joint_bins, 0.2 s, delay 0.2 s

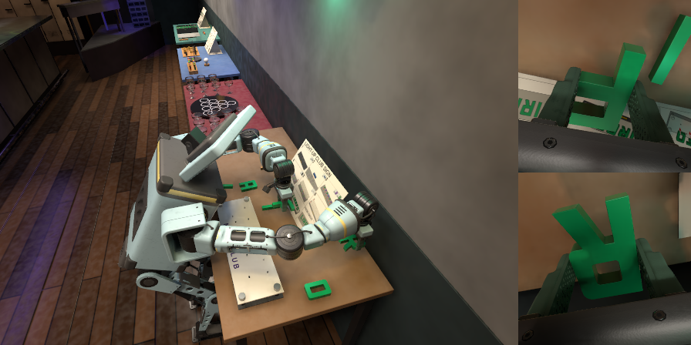R joints 120 28 -74 44 78 -101 14, 678 -340 89, -1 0 -100, 0 100 0, 57. L joints 125 2 -86 85 95 -95 84, 469 -69 94, 0 0 -100, -1 100 0, 46. Torso joints 360. Base. Camera 136 -935 1018, 20 76 -62, 96 -27 -2

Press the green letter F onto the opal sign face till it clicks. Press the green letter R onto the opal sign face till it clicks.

128 128 128 127 128 128 127 110 128 127 128 127 128 128 128 84 128 128 128 128
